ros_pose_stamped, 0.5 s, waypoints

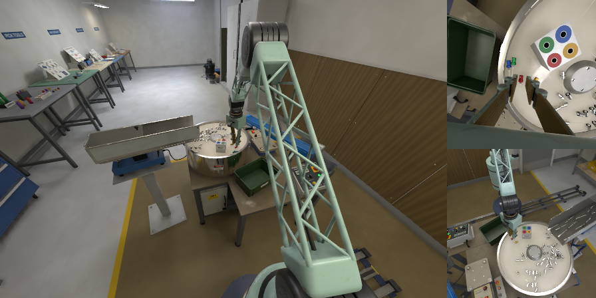R 930 -145 61, 3 -6 -100, 89 47 0, 26. Camera 62 188 769, 74 -20 -64, -26 -97 0
pose: {position: {x: 0.9298, y: -0.1449, z: 0.0611}, orientation: {x: 0.517, y: 0.855, z: -0.017, w: 0.029}}
gripper: {position: 0.0260}

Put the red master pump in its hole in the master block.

pose: {position: {x: 0.9276, y: -0.1460, z: 0.0254}, orientation: {x: 0.512, y: 0.859, z: -0.017, w: 0.030}}
